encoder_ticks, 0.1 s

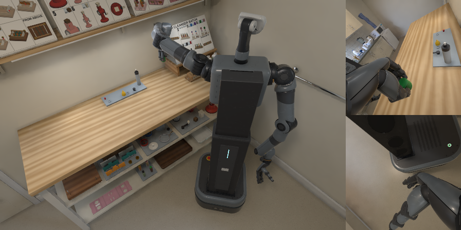R joints -23 21 -51 47 29 -41 -19, -119 -298 467, -80 -39 -46, 22 52 -82, 96, tips 17 -13 122, 29 106 123, 6 107 125, -18 107 121. L joints 92 86 -108 59 -76 115 -19, 451 542 1086, 0 1 -100, 100 -5 0, 24, tips 17 -26 123, 25 -66 125, 6 -66 124, -14 -43 56. Torso joints 703. Base. Camera -935 98 1896, 68 20 -70, 21 -97 -8
1791,2284,1473,2583,2374,1578,1834,96,17,-13,122,29,106,123,6,107,125,-18,107,121,3092,3028,818,2721,1188,3358,1831,24,17,-26,123,25,-66,125,6,-66,124,-14,-43,56,703,0,0,2048

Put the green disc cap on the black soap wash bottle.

1795,2280,1472,2572,2377,1582,1832,96,17,-13,122,29,106,124,6,107,125,-18,107,121,3094,2960,802,2691,1289,3364,1957,8,18,-35,121,25,-61,124,6,-61,122,-13,-43,56,705,0,0,2048
